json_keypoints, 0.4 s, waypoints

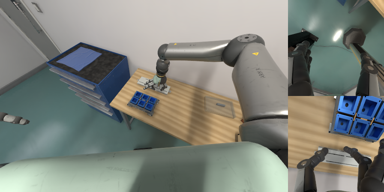R 584 -145 137, 1 1 -100, 22 98 1, 39, tips 0 -30 145, 23 102 129, 0 27 147, -23 103 129. L 266 473 407, 0 0 -100, 0 -100 0, 126, tips 0 76 145, 23 -74 147, 0 -74 147, -23 -74 147. Base. Camera 126 -4 723, 56 -4 -83, -7 -100 0
{"right": {"points": [582.9, -146.1, 256.7, 577.2, -173.9, 136.4, 590.2, -116.2, 137.0], "thumb": [0.0, -29.5, 144.7], "index": [23.0, 102.5, 128.7], "middle": [0.0, 27.3, 146.8], "ring": [-23.0, 102.5, 128.8]}, "left": {"points": [266.2, 473.2, 526.8, 266.0, 399.9, 407.0, 266.0, 546.0, 406.7], "thumb": [0.0, 75.7, 144.9], "index": [23.0, -74.1, 146.5], "middle": [0.0, -74.1, 146.5], "ring": [-23.0, -74.1, 146.5]}, "base": [0.0, 0.0, 0.000]}

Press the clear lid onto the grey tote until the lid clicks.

{"right": {"points": [548.8, -293.9, 255.9, 552.4, -321.8, 135.5, 541.5, -263.6, 136.3], "thumb": [0.0, -29.7, 144.7], "index": [23.0, 101.9, 129.0], "middle": [0.0, 27.3, 147.1], "ring": [-23.0, 102.6, 128.7]}, "left": {"points": [266.2, 473.7, 526.6, 266.0, 400.4, 406.8, 266.0, 546.5, 406.5]}, "base": [-0.1, -0.1, -0.001]}
